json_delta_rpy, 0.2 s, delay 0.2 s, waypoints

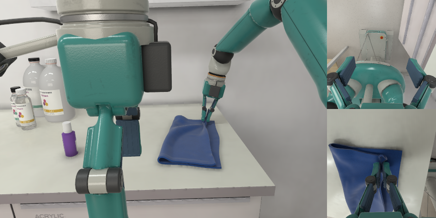R 240 -678 932, 21 -3 -98, -97 10 -21, 4. L 433 -68 1098, 0 0 -100, 0 -100 0, 96. Camera 393 113 1232, 0 -95 -32, -100 1 -3

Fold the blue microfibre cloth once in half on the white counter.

{"right": {"position": {"x": -0.3, "y": -0.2, "z": -1.0}, "rotation": {"roll": -0.3, "pitch": 0.1, "yaw": 0.1}, "grip": 0.38}, "left": {"position": {"x": 0.1, "y": -0.1, "z": 0.4}}}
